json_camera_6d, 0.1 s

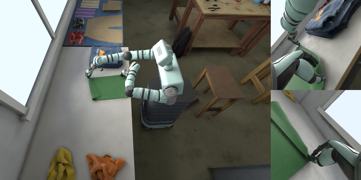R -464 -131 1360, -26 62 74, -79 31 -54, 0, tips 11 39 103, 19 48 104, 3 39 103. L -107 -143 1390, -6 53 85, 99 15 -2, 34, tips 13 -16 105, 17 -62 105, 3 -62 105. Base. Camera 1932, 6 -53 -85
{"right": {"position": [-0.464, -0.131, 1.360], "rotation": [0.563, 0.718, -0.410, -0.786, 0.310, -0.535], "gripper": 0.000, "thumb": [0.011, 0.039, 0.103], "index": [0.019, 0.048, 0.104], "middle": [0.003, 0.039, 0.103]}, "left": {"position": [-0.107, -0.143, 1.390], "rotation": [0.136, -0.834, 0.534, 0.989, 0.147, -0.023], "gripper": 0.034, "thumb": [0.013, -0.016, 0.105], "index": [0.017, -0.062, 0.105], "middle": [0.003, -0.062, 0.105]}, "base": [0.000, 0.000, 0.000]}

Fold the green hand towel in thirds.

{"right": {"position": [-0.464, -0.130, 1.361], "rotation": [0.562, 0.719, -0.409, -0.786, 0.311, -0.534], "gripper": 0.000, "thumb": [0.018, 0.068, 0.083], "index": [0.016, 0.028, 0.094], "middle": [0.004, 0.033, 0.099]}, "left": {"position": [-0.106, -0.156, 1.370], "rotation": [0.136, -0.834, 0.534, 0.989, 0.147, -0.022], "gripper": 0.034, "thumb": [0.013, -0.016, 0.105], "index": [0.017, -0.062, 0.105], "middle": [0.003, -0.062, 0.105]}, "base": [0.000, 0.000, 0.000]}
